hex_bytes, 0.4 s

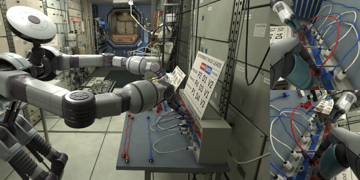R 274 485 1015, 64 77 -2, 3 0 100, 4, tips 23 41 154, 24 75 156, 9 56 79. L 284 487 1280, 63 77 -2, 4 0 100, 4, tips 22 -41 153, 24 -75 156, 9 -56 79. Base. Camera 653, 0 32 95, 100 1 0

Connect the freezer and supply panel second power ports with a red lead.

7BC7FB84D800800800FFF8018347EE8087CA7ED8008008007B380D84D800800800FFF7FA7F37F47FF8127F5800800800800800800
